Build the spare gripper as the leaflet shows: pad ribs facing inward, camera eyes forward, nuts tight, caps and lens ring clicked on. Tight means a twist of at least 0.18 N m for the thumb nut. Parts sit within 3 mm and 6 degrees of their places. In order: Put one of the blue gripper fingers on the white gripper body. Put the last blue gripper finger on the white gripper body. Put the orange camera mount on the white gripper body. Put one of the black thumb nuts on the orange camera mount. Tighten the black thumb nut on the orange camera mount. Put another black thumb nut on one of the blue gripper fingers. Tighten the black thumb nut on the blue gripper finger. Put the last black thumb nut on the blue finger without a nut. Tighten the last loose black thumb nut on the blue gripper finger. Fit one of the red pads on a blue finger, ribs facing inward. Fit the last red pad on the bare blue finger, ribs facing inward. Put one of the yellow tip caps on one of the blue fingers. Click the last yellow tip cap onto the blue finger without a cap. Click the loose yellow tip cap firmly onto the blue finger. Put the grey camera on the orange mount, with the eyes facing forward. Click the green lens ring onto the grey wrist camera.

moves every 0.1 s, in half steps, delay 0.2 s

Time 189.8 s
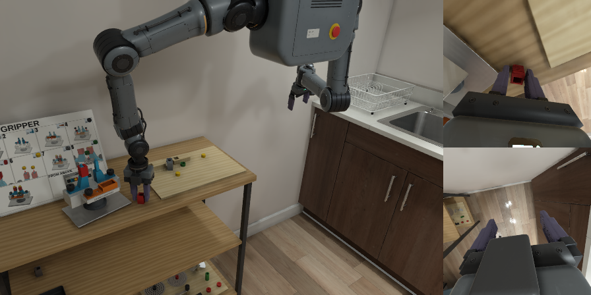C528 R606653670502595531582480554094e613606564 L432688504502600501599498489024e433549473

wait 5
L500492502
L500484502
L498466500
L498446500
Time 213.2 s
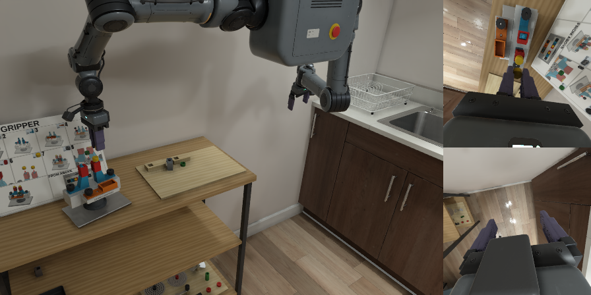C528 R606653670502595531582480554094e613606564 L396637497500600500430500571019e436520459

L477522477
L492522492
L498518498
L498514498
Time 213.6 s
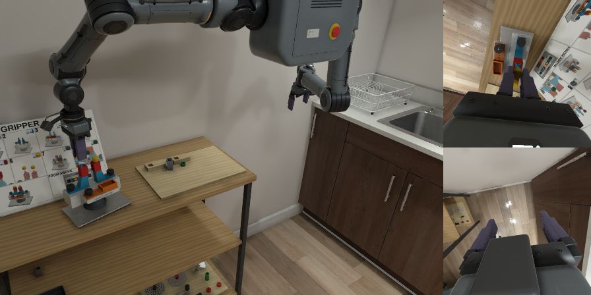C528 R606653670502595531582480554094e613606564 L390641491499600500429499570019e435522460

hold
L500504502
hold
hold
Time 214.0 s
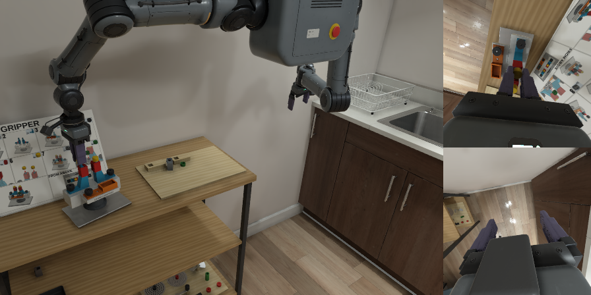C528 R606653670503595531582480554094e613606564 L390643491499600500429499570019e435523461

hold
L502500502
L504504504502500500500
L504510504
L502516502
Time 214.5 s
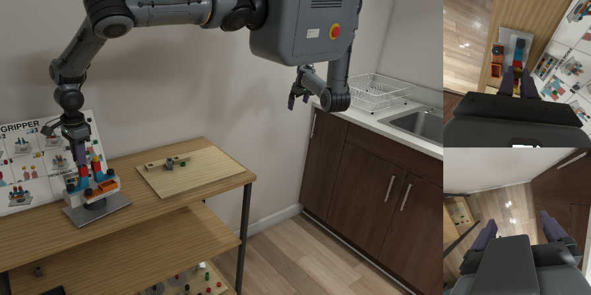C528 R606653670502595531582480554094e613606564 L390643491499600500429499570019e435523461

L500516502
L500516502
L500510502
hold
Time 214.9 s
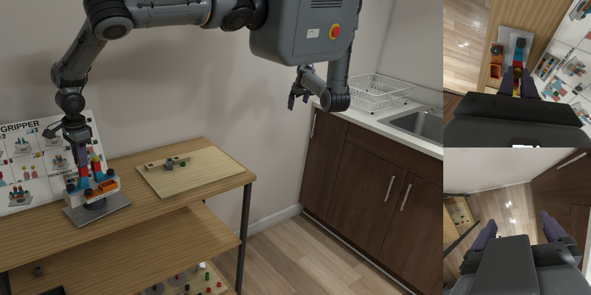C528 R606653670502595531582480554094e613606564 L390646491499600501429499570019e434525462

L502506502
L502502502
L502500504
L502496504502500500500
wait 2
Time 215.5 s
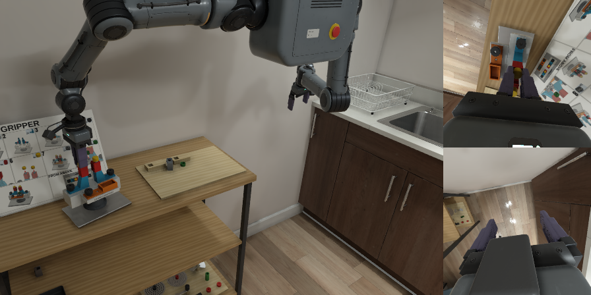C528 R606653670502595531582480554094e613606564 L390646491498600500429499570019e434525462

L502496504502500498515
hold
hold
hold
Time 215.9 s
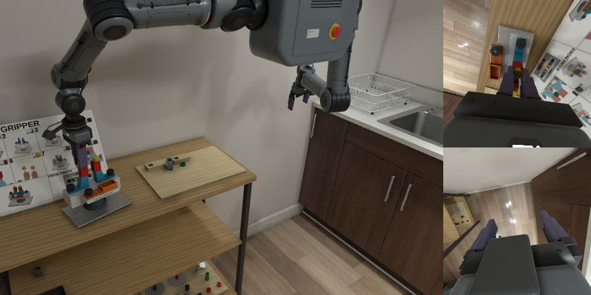C528 R606652670502595531582480554094e613606564 L390646491499600501429499570019e434525462

hold
L500498500500500500500
L500498500
L500494500
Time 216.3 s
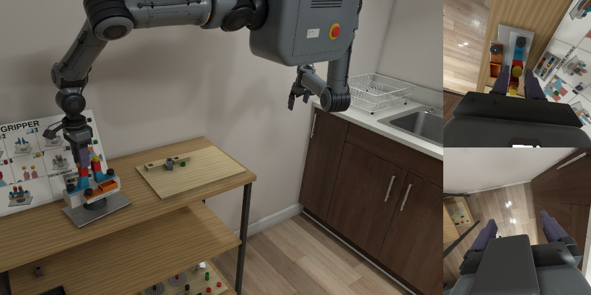C528 R606653670502595531582480554094e613606564 L391646492499600501429498570034e434524462

L500490500
L500486500
L500486500
L498488500
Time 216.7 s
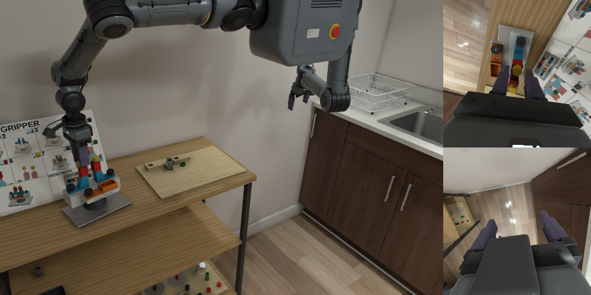C528 R606653670502595531582480554094e613606564 L391644492499600501429498570034e435523461

L500492500
hold
L500500500
hold
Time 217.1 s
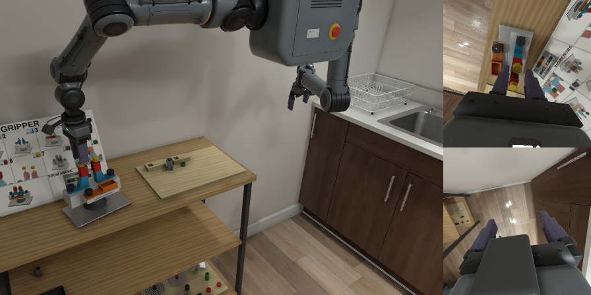C528 R606653670502595531582480554094e613606564 L391642492499600501429498570034e435522460

hold
L506500506
L515502515
L525504527
L533508535498500502500
L529514531
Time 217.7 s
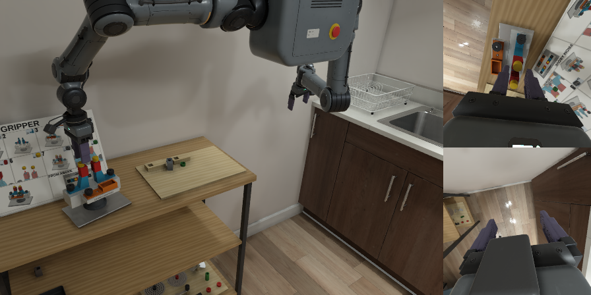C528 R606653670502595531582480554094e613606564 L394642495499600501429498570034e435522460

L521518521
L510516510
L504510502
L500504500
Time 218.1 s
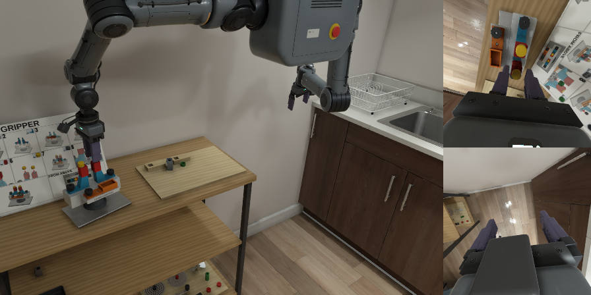C528 R606653670503595531582480554094e613606564 L399645500498600500429498570034e434524462

L500502500
hold
L500500500500500500466
hold
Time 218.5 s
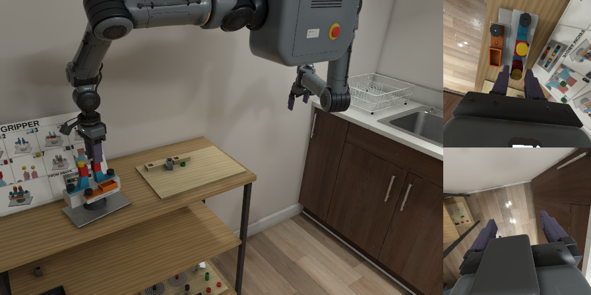C528 R606653670503595531582480554094e613606564 L399646500498600500429498570034e434524462

hold
hold
hold
hold
hold
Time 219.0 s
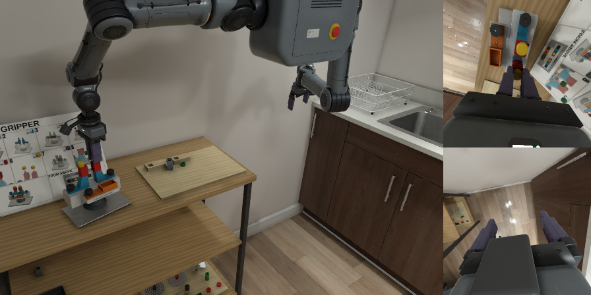C528 R606653670502595531582480554094e613606564 L399646500498600500429498570019e434524462

L500494500
L500488500
L500486500
L500488500
hold
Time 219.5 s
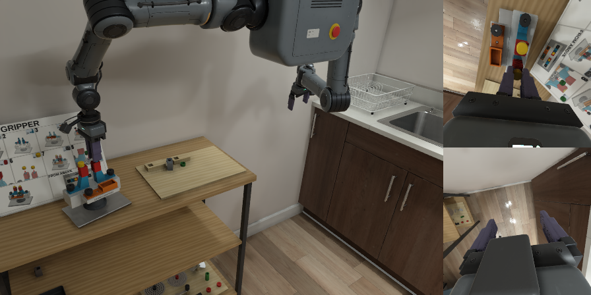C528 R606653670502595531582480554094e613606564 L399644500498600500429498570019e435523461

L500498502
hold
L500500500
hold
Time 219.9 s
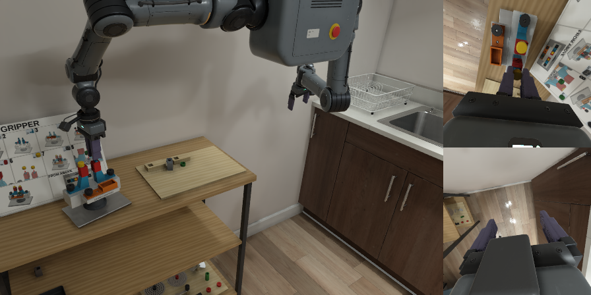C528 R606653670502595531582480554094e613606564 L399643500498600500429498570019e435523461

L500504500
L502506500
L502510500
L500514500
L498516500
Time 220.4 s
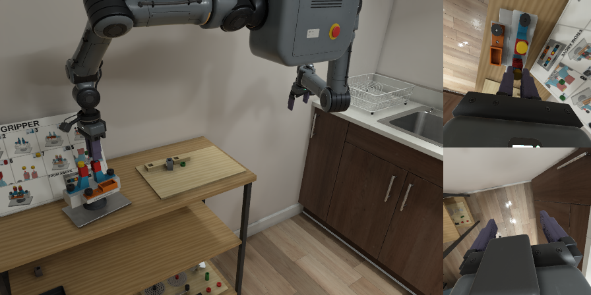C528 R606653670502595531582480554094e613606564 L399645500498600500429498570019e435523461

L500514500
hold
hold
L500502500
